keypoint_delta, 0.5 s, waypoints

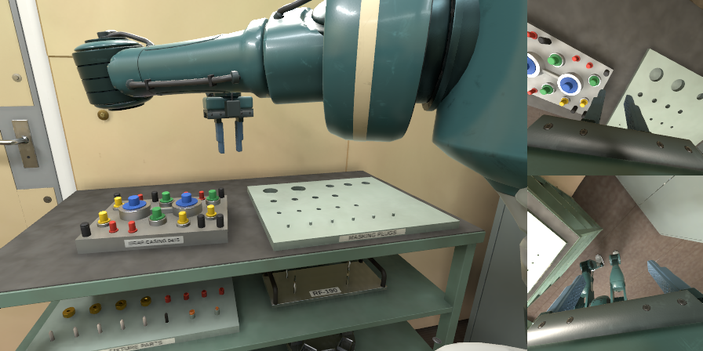R 583 44 437, 0 100 0, 94 0 -35, 110. L -84 130 678, 0 100 0, 92 -1 40, 34. Base. Camera 292, 0 29 96, 100 1 0

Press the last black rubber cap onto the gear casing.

R500500500 L578467500532500513467500485 B500500500
